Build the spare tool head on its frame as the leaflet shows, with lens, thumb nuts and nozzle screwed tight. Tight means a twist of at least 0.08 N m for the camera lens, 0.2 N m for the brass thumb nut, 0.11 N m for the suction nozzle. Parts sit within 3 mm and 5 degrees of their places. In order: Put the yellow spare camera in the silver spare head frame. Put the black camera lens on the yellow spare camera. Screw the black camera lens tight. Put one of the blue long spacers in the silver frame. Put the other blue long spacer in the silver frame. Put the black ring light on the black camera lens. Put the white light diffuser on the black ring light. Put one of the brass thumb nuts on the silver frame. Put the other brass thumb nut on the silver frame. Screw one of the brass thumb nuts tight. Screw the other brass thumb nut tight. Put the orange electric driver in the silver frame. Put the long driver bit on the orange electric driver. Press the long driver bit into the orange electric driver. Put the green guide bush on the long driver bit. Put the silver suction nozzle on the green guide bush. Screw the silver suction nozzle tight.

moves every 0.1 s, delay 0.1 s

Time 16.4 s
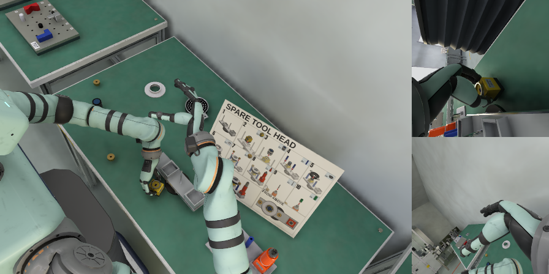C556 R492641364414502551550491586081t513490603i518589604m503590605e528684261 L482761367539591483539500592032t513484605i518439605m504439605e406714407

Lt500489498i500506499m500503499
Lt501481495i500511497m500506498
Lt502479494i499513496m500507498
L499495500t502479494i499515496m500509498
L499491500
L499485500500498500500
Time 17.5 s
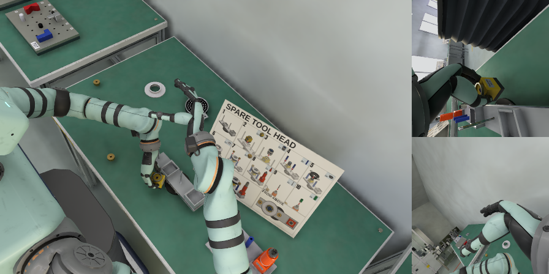C556 R492641364414502551550491586081t513490603i518589604m503590605e528684261 L484749369541591490525500597028t513482605i517441605m503440605e405710412

L505479507500483500500e493499504
L505481507500483500500
L505484507500483499500
L505487507500483499500
L505492507500483500500
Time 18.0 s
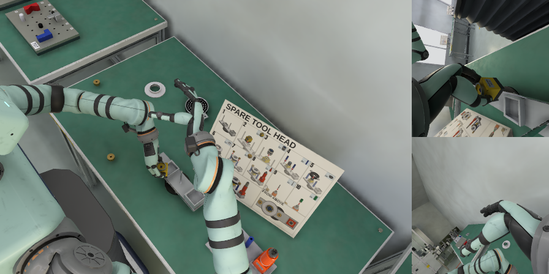C556 R492641364414502551550491586081t513490603i518589604m503590605e528684261 L487739374542591503493500600028t513482605i517441605m503440605e401709414

L505497507500483500500
L505499507500482500500
L505499507500482500500t500479494i500514496
L505500507500483499500
L504501507500483499500
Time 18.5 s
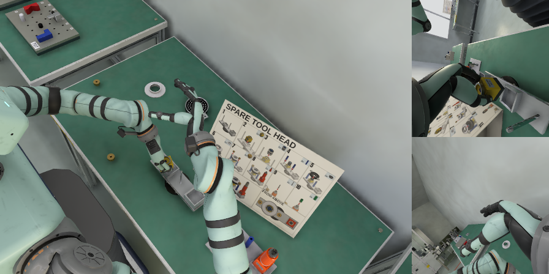C556 R492641364414502551550491586081t513490603i518589604m503590605e528684261 L490738378538591516460500592028t513482605i517441605m503440606e399711414

L504502506500483500500e498510490
L505504506501485500500
L504507505501488500500
L502509503500491499500
L500509501500495499500
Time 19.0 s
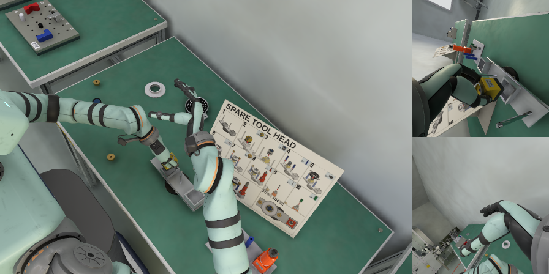C556 R492641364414502551550491586081t513490603i518589604m503590605e528684261 L493742382532591526437500578028t513482605i518441605m503440606e398715409

L499507501
L499503500
hold
hold
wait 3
L499500500500499500500
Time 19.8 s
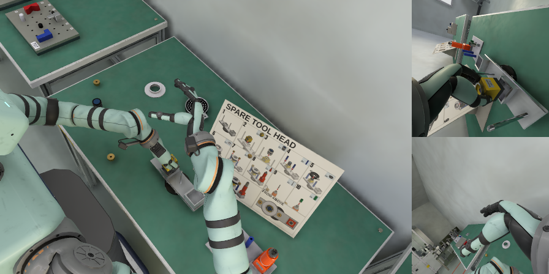C556 R492641364414502551550491586081t513490603i518589604m503590605e528684261 L493745382532591527435500576028t513482605i518441605m503440606e397717407

L499502500
L499503500500498500500
L500504500
L500504500500499500500
L500504500500499500500
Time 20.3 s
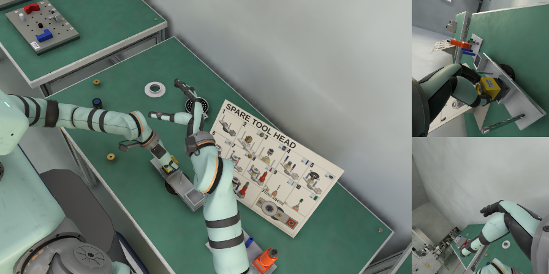C556 R492641364414502551550491586081t513490603i518589604m503590605e528684261 L494747383531591528433500574028t513482605i518441605m503440606e396718406

L499504500
L498503500
L498503500
L499504500
L499505500
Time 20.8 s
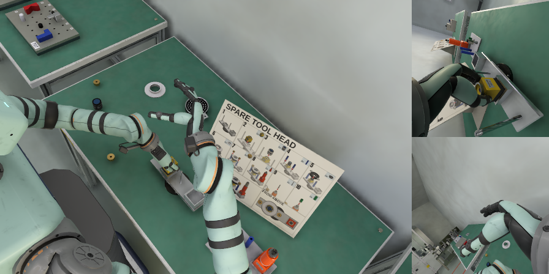C556 R492641364414502551550491586081t513490603i518589604m503590605e528684261 L493749382531591528432500574028t512482605i518441605m503440605e396719405

L499506501
L500507502
L500508502
L500507502
L500506502t503478494i499513497
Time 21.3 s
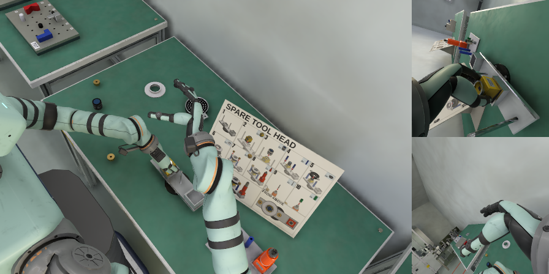C556 R492641364414502551550491586081t513490603i518589604m503590605e528684261 L493751382531591528432500574028t512482605i518442605m503441605e395719404

L500498501
L500497501
hold
hold
hold
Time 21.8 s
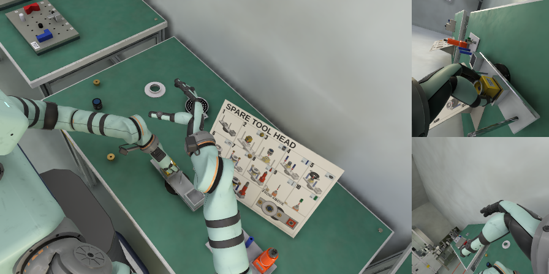C556 R492641364414502551550491586081t513490603i518589604m503590605e528684261 L493751382531591528432500574028t513482605i517441605m503441605e395719405

hold
L500499501
L501497502498500502500
L501496502496500505500
L501497502494500508500
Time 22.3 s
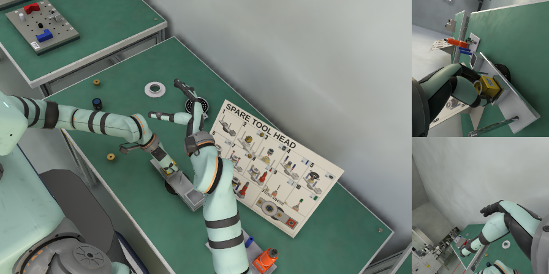C556 R492641364414502551550491586081t513490603i518589604m503590605e528684261 L493751383529592526433500574028t513482605i517441605m503441606e396719405

L502498502493500508500
L501500502495499506500
L501503502497499504500
L501505501498500503500
L501506501498500502500
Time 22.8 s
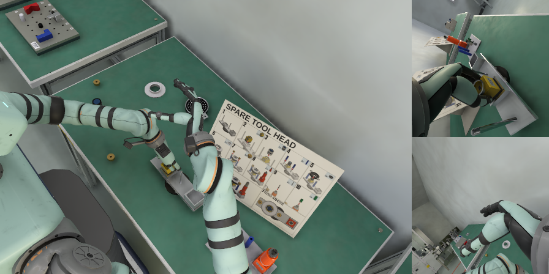C556 R491641364414502551550491586081t513490603i518589604m503590605e528684261 L494751383519597518432500574028t513482605i517441605m503441605e401715408

L501507502499500502500
L501508502
L501508502
L500506501
hold
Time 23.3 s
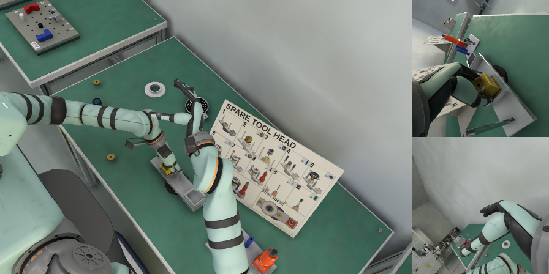C556 R492641364414502551550491586081t513490603i518589604m503590605e528684261 L494753383517597516432499574028t514482605i517442605m503441605e402715407

L499504501
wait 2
L499503501t500488498i500507499m500504499
L499502501t500499500i500501500m500501500
L500501501t500501500i500499500m500499500
Lt500502500i500499500m500499500
L499498500t500502500i500498500m500498500
